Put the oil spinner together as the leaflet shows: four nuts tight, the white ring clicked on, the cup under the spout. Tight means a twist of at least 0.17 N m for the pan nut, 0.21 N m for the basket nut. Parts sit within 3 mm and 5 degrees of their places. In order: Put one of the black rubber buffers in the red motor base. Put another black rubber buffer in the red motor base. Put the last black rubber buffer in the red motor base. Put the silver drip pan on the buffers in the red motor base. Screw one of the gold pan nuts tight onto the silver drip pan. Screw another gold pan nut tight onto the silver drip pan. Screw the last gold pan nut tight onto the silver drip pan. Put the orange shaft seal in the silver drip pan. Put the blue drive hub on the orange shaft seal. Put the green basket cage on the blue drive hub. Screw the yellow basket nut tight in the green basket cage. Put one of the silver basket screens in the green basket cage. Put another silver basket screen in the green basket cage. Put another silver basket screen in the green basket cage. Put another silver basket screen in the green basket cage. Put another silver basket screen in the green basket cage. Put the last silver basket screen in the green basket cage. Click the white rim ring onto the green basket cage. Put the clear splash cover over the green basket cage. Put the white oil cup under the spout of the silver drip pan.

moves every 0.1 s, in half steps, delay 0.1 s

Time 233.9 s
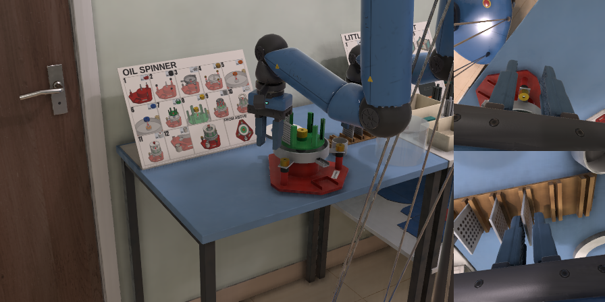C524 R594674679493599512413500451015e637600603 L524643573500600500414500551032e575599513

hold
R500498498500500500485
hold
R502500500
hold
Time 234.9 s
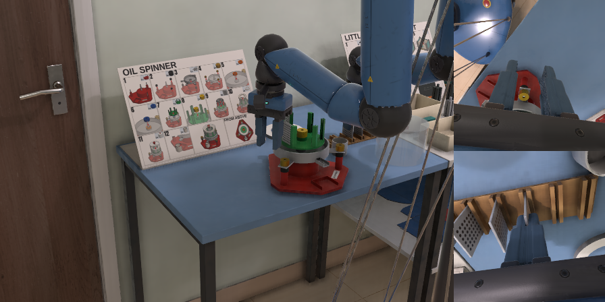C524 R594675678493599512413500451002e637600603 L524643573500600500414500551032e575599513

R498466498
R491446485500494500500
R482430469500486500500
R469416449500476500500
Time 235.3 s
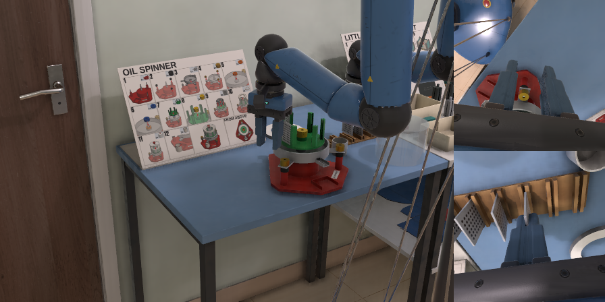C524 R593668677493599513413500450002e638600602 L524643574500600500414500551032e575599513

R460410431500468500500
R451414418498464500500
R446422413498462500500
R443432407498458500500
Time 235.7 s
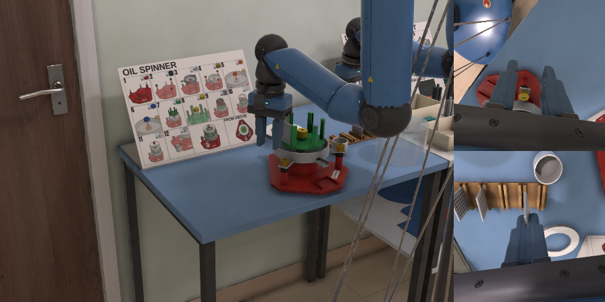C524 R585649663490599511426501432002e643599597 L524643573500600500414500551032e575599513

R438442402498456500500
R433452399498454500500
R431462398498454500500
R428474394498452500500
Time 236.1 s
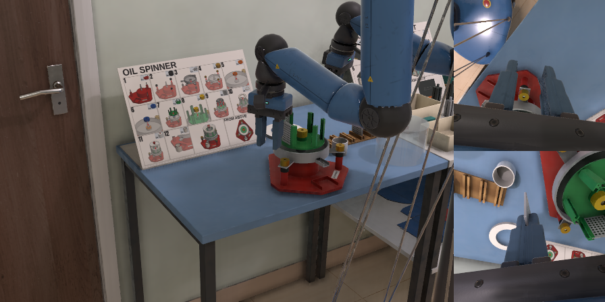C524 R572636642488599508452501412002e646599600 L524643573500600500414500551032e575599513

R428486392498452500500
R433498399498456500500
R442508412498462500500
R457510437498472500500
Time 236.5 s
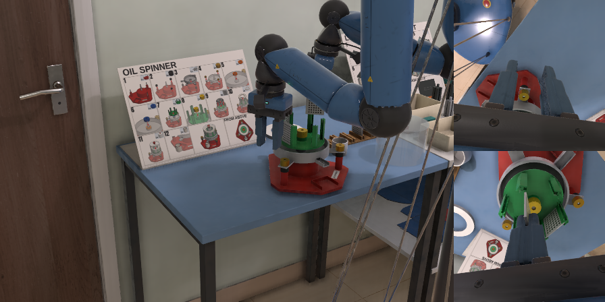C524 R557632620486599503484501401002e640600605 L524643573500600500414500551032e575599513

R474506462498482500500
R486502482
R497502495
hold
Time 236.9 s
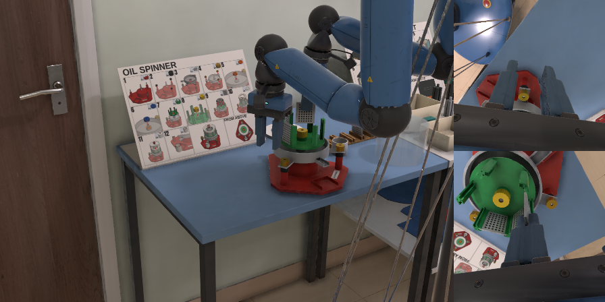C524 R550634610486599501499500400002e635600606 L524643573500600500414500551032e575599513

hold
R500506500500498500500
R500514500
R502518500
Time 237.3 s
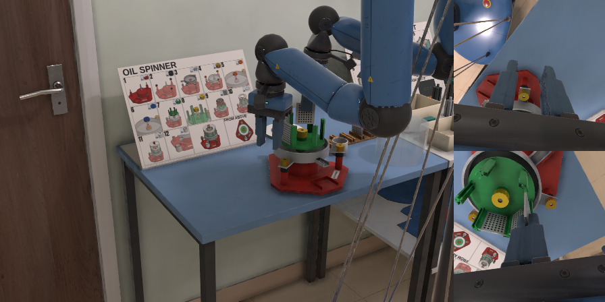C524 R550635610486599500500500400002e635600606 L524643573500600500414500551032e575599513

R502522500
R500532500
R500538500
R500542500
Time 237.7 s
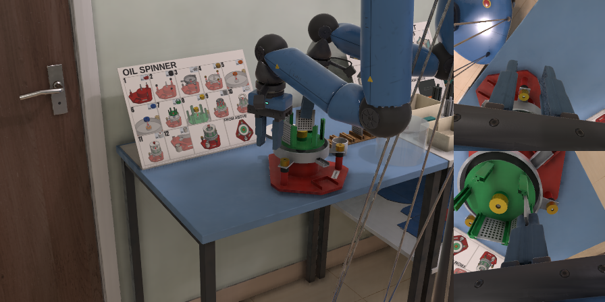C524 R550641610486599500500500400002e637600606 L524643573500600500414500551032e575599513

R500542500
R500536500
R500526500
R502514500
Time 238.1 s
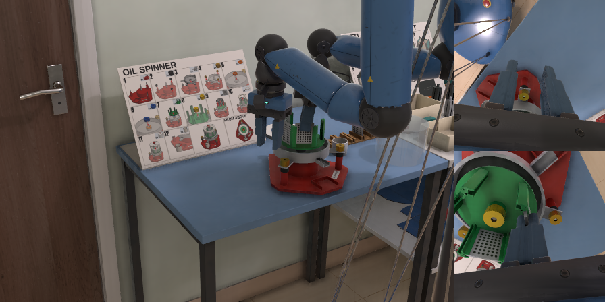C524 R550649610486599500500500400002e638600606 L524643573500600500414500551032e575599513

hold
hold
R500500500500500498514
R500500500500500498509
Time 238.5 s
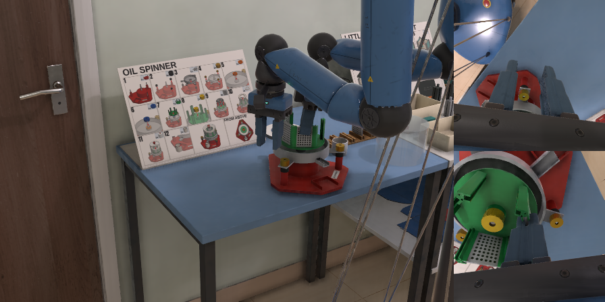C524 R550651610485599500500500400002e638600606 L524643573500600500414500551032e575599513

hold
hold
hold
R500500500
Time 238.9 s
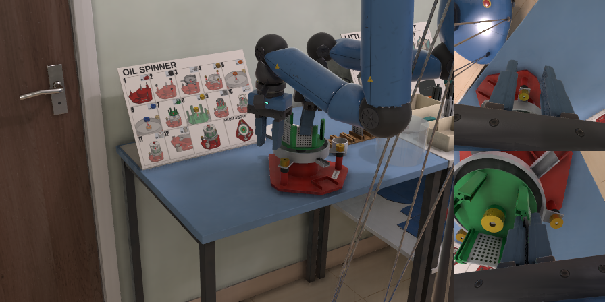C524 R550651610486599500500500400015e638600606 L524643573500600500414500551032e575599513

R500492500
R500478500
R500464502
R503454505500502500500
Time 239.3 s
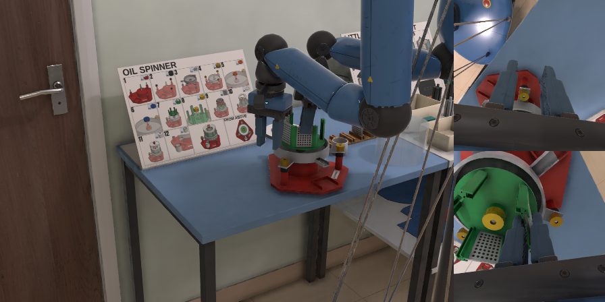C524 R550649610486599500500500400011e638600606 L524643573500600500414500551032e575599513

R514458520500508500500
R531472545500518500500
R549488570500528500504
R563500591500536500500
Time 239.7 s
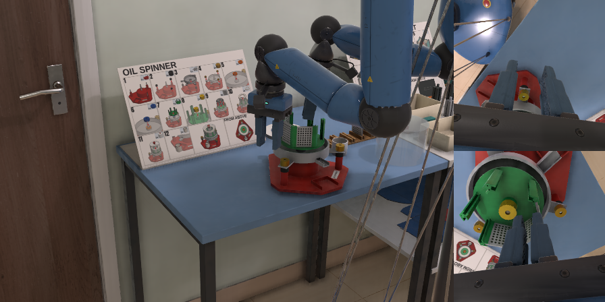C524 R554640615486599501493500400011e639600605 L524643573500600500414500551032e575599513

R571512602500540500500
R574522604502542500500
R573530602502542498500
R570538598502542498500
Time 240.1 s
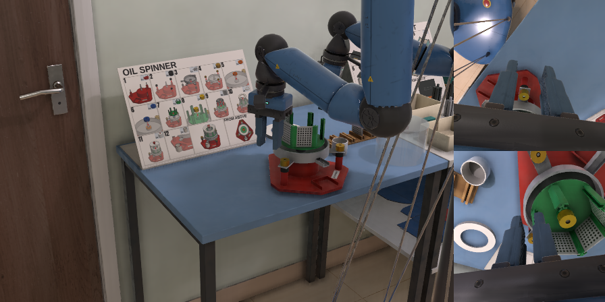C524 R569642637487599504465499406015e647599600 L524643574500600500414500551032e575599513

R570544598502540500500
R570548598502540500500
R570550598502542498500
R568550597502542498500
